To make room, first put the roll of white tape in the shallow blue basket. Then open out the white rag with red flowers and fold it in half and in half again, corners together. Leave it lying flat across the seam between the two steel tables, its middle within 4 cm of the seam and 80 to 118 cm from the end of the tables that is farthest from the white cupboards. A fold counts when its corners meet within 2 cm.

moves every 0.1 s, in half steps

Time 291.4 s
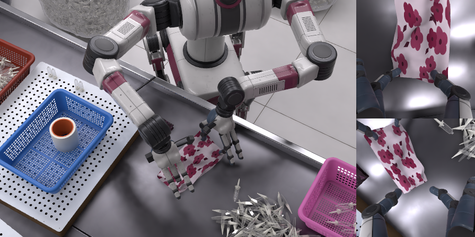C554 R493881477521598505540497408060t500461645i523603629m500538646r477602629e438822541 L526902513479595476428502570065t500542645i523398629m500460646r477397629e612846557

Lt500497500m500505500r500501501
Lt500488499i500505504m500516498r500505504
Lt500482498i500506505m500523496r500506505
Lt500484498i500506505m500520496r500506505
Lt500489499i500506505m500511499r500506505
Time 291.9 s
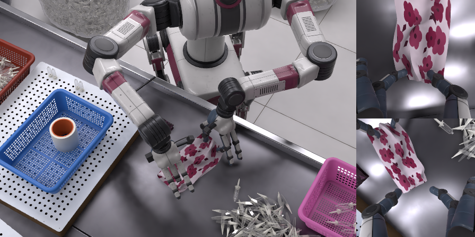C554 R493881477521598505540497408060t500461645i523603629m500538646r477602629e438822541 L527903513479595477428501570035t500531643i523403633m500478643r477403633e612846557

Lt500493500i500506505m500504501r500506505
Li500507505m500499502r500507505
Lt500496501i500506504m500500502r500505503
Li500502501m500501501r500501501
Li500502501r500501501
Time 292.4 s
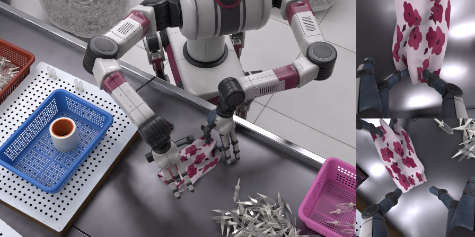C554 R493881477521598505540497408060t500461645i523603629m500538646r477602629e438822541 L527903513479595477428501570024t500524644i523411639m500481645r477409639e612846557

Lt500497500m500502500
Lt500497500i500502501m500502500r500498498
Lt500497500m500502500r500496497
Lt500497500m500502500
Lm500503500
Lt500498500
Li500499499m500501500
Li500497498r500496497
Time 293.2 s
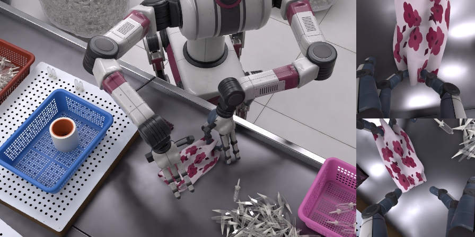C554 R493881477521598505540497408060t500461645i523603629m500538646r477602629e438822541 L527903513479595477428501570016t500519644i523413640m500485645r477409638e612846557

Li500495497
L500502500498500498500t500505502i500495497m500493502r500496497
L500502500495500497500t500526506i500492495m500473506r500493494
Lt500544504i500490492m500453503r500493494
Lt500549500i500491492m500453499r500493494
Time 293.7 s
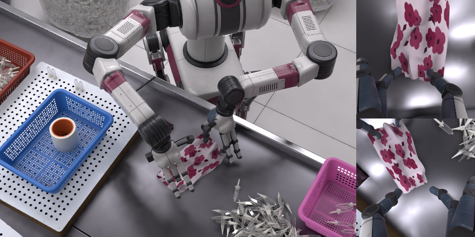C554 R493881477521598505540497408060t500461645i523603629m500538646r477602629e438822541 L527901513480595475428504569071t500541650i523402633m500452651r477404635e612845557

Lt500543494i500496496m500468495
Lt500535490m500485496r500494495
Lt500526489r500496496
Li500493494r500496496
Lt500509495
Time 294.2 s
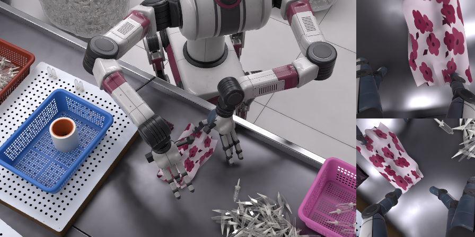C554 R493881477521598505540497408060t500461645i523603629m500538646r477602629e438822541 L527903513480595475428503570126t500585639i523400632m500430647r477399630e612846557

L500500500t500494503i500496496
Lt500488506
Lt500487506
L500492500t500491504
L500478500t500493503
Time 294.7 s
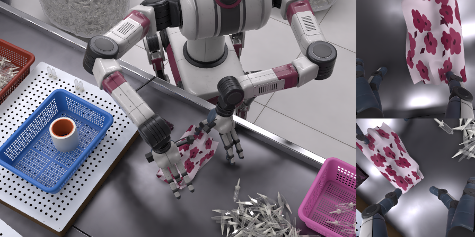C554 R493881477521598505540497408060t500461645i523603629m500538646r477602629e438822541 L527902513481595475428504570126t500574644i523398629m500430647r477398629e612845557

L498466502t500495502
L493458508t500498501m500501500
L488462511t500491500m500509500
L486472511t500489500m500512500
L489484508t500490500m500512500
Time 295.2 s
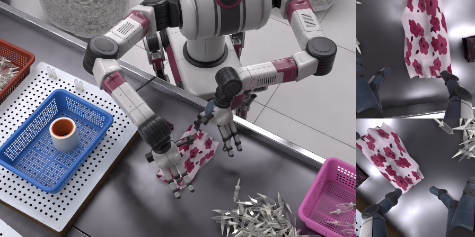C554 R493881477521598505540497408060t500461645i523603629m500538646r477602629e438822541 L525893515481595475428504570106t500564645i523398629m500440647r477398629e610840557

Lt500492500m500511500
Lt500494500m500512500
Lt500494499m500512500
Lt500493499m500512500
Lt500492499m500510500
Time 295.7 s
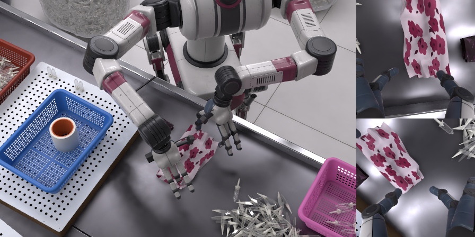C554 R493881477521598505540497408060t500461645i523603629m500538646r477602629e438822541 L524892515481595475428504570080t500554645i523398629m500457647r477398629e610839557

Lt500492500m500505500
Lt500491500m500504500
Lt500490500
Lt500495500m500501500
Lt500499500i500502502m500506499r500502502
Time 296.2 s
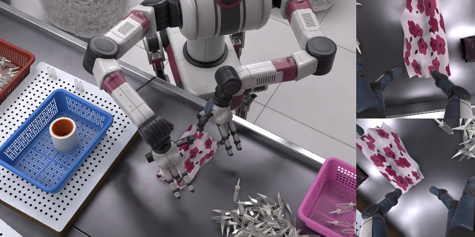C554 R493881477521598505540497408060t500461645i523603629m500538646r477602629e438822541 L524892515481595475428504570065t500544645i523398629m500462647r477398629e610839557

Lt500499500i500503503m500509499r500504504
L488502513500494500500t500495500i500505504m500514498r500505504
L472504532500486500500i500498499m500503501r500499499
L460504545500482500500t500489500m500500501
L457504548500482500500t500495500i500498498m500505500r500497498
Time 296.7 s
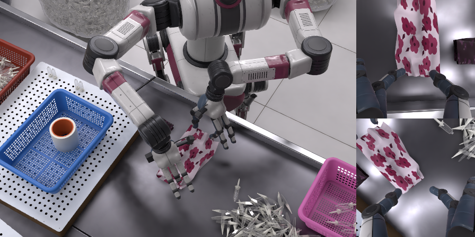C554 R493881477521598505540497408060t500461645i523603629m500538646r477602629e438822541 L520893521483595473423504563051t500539645i523399630m500471646r477399631e606838557

L467512536500486500500t500499500i500499499m500499500r500498499e471506496
L481520518t500499500m500499500
L493524508t500496500
L498524502t500495500m500498500r500499499
L504520497
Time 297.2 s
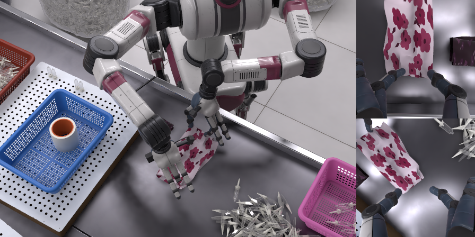C554 R493881477521598505540497408060t500461645i523603629m500538646r477602629e438822541 L515898526484595472419504558046t500534645i523398629m500470646r477399631e602841556

L507518494
L509516494
L507516494
L505514495
L505512497
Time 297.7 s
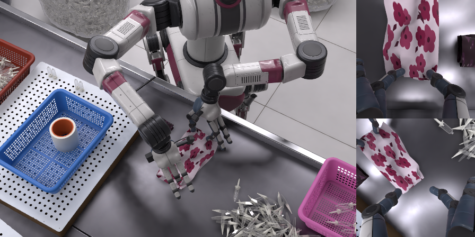C554 R493881477521598505540497408060t500461645i523603629m500538646r477602629e438822541 L517902524484595472419504559045t500532645i523398629m500470646r477399631e604843556

L504508499
L502506500
hold
hold
hold
L500494500m500499501
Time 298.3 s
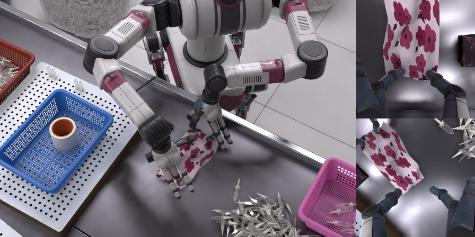C554 R493881477521598505540497408060t500461645i523603629m500538646r477602629e438822541 L517902524484595473419503559045t500532645i523398629m500470646r477399631e604843556

L500482500t500503500m500496501
L502468498t500504500
L505462495500500500500t500503500
L507466492506504507500
L507472486511506512500m500500499
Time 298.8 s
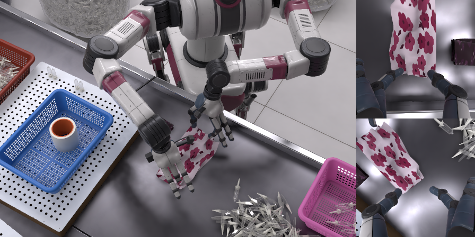C554 R493881477521598505540497408060t500461645i523603629m500538646r477602629e438821541 L518894523481595475420499560051t500535645i523398629m500466647r477399631e606840557

L511484483511506514500
L511494483511506514500
L508500490
hold
L500500500
